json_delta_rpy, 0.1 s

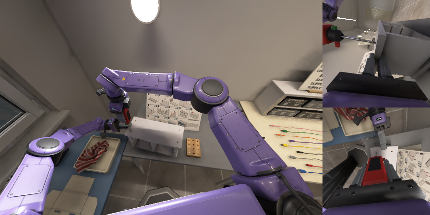R 487 112 323, 0 2 -100, 95 -30 -1, 46. L 531 119 164, -24 -97 0, 0 0 -100, 16. Base. Head -10 48. Camera 125 -14 758, 66 -12 -74, -17 -98 0

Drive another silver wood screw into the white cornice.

{"right": {"grip": 0.38}, "left": {"grip": 0.00}}
